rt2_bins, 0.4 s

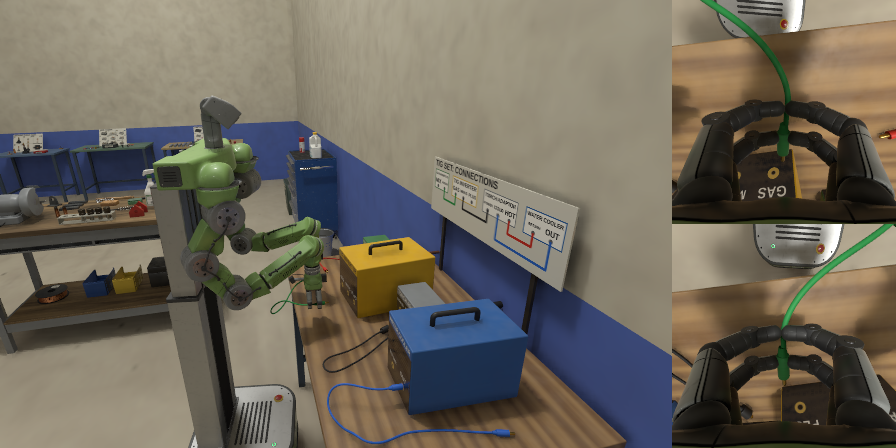R 347 -62 75, 0 0 -100, -7 100 0, 0, tips 18 -10 131, 18 5 131, -18 11 130, -18 -13 130. L 343 135 76, 0 0 -100, -4 100 0, 0, tips 19 8 132, 18 -7 131, -18 -12 130, -18 12 130. Base. Camera 371 -1314 877, 5 94 -35, 100 -6 -2

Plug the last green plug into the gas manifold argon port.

0 128 130 128 127 128 128 255 128 128 128 128 128 128 128 128 128 128 128 128 128 130 128 127 128 128 254 128 128 128 128 128 128 128 128 128 128 128 128 127 146 157
